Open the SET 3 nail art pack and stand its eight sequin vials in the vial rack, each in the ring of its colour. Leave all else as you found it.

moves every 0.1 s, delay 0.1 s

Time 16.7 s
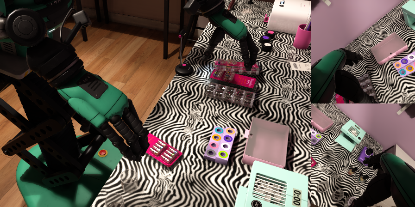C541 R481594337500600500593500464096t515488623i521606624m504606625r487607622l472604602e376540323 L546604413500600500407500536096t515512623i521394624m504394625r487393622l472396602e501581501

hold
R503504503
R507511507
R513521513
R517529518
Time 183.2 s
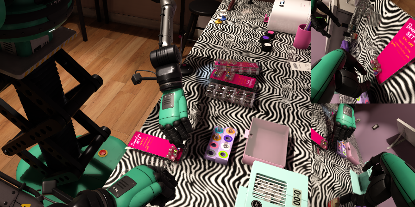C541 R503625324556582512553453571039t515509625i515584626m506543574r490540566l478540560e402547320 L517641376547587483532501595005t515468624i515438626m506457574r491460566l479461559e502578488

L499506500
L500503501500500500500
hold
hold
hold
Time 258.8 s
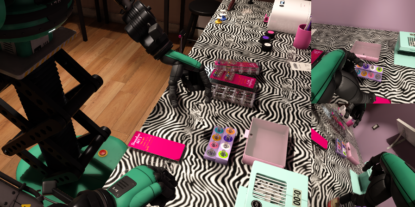C541 R503625324556582512553453571039t515509625i515584626m506543574r490540566l478540560e402547320 L522616388511584446402501481048t515496625i515411626m507456574r490460566l479461559e483608488

done
